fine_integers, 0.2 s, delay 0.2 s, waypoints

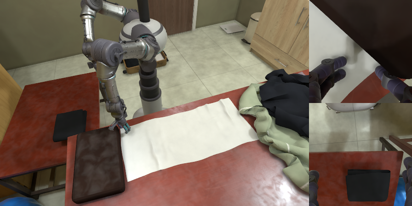R 273 40 861, 0 0 -100, 0 100 0, 83, tips 0 -50 96, 8 49 97, -8 49 97. L 221 360 761, -1 0 -100, 58 -82 0, 29, tips 0 21 96, 8 -19 96, -8 -20 96. Camera 167 888 1472, -14 -66 -74, -95 29 -8
27289,3981,86051,-19,31410,1,8320,0,-4983,9610,760,4899,9687,-760,4899,9687,22069,36023,76089,-29926,-9468,82,2933,0,2091,9570,760,-1942,9642,-760,-2002,9649

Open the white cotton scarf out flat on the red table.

27286,3967,86051,-18,31407,4,8320,0,-4982,9610,760,4898,9687,-760,4898,9687,22077,36158,75801,-29966,-9325,70,2960,0,2058,9561,760,-1947,9638,-760,-1974,9642
